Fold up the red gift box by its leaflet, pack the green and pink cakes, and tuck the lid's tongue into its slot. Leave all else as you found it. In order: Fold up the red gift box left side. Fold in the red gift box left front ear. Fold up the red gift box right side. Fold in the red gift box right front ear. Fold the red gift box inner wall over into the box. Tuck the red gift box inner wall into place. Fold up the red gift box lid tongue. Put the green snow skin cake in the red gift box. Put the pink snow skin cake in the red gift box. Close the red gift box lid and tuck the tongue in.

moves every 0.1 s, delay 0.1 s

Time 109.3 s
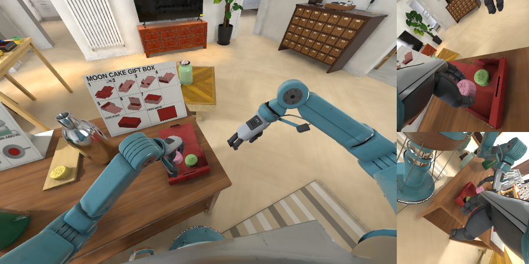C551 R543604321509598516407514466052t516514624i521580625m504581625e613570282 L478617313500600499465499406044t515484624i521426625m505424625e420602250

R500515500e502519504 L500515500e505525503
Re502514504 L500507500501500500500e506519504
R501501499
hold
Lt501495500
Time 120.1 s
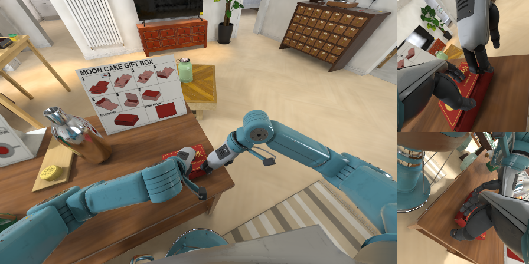C550 R518616303507598517407512465051t516514624i521580625m504580625e600585284 L491616301502600505480505402058t515490624i521417625m504416625e418594263

Rm501509502 L498503492
L500504495499500500500m499501500
L500506497
Rm500509502
Lm500504501
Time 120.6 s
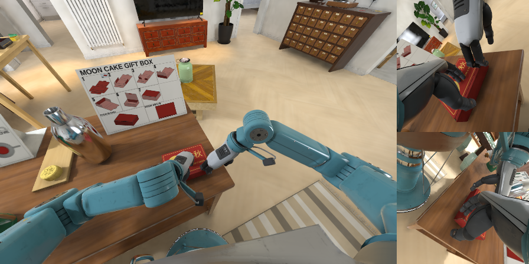C550 R518616303507598517407512465052t516514624i521580625m504580625e600585284 L489616297501600501479501402060t515490624i521416625m503414625e417595262

hold
Lm501505501
hold
R501501500 L499501499m501506501
R501494500 L499493499
R501482501 L500481503
R501469503m500499500 L500468508m500500499
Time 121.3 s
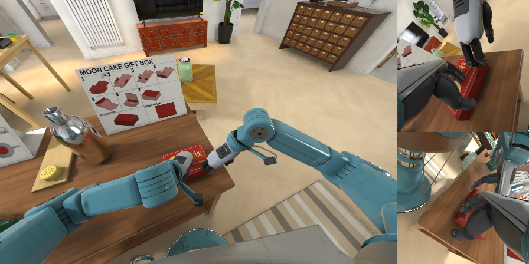C551 R518613302508598516407513466055t516514624i521580625m504588627e600584284 L489614296500600500479500402057t515490624i521417625m504419626e417595262

R504463509m500493498 L494462513m500497499e504482520
R505462515m500493498 L484460519
R506467518m500495499 L472466523e474467517
R507474519 L463476522e457461509
R506483514 L469485516
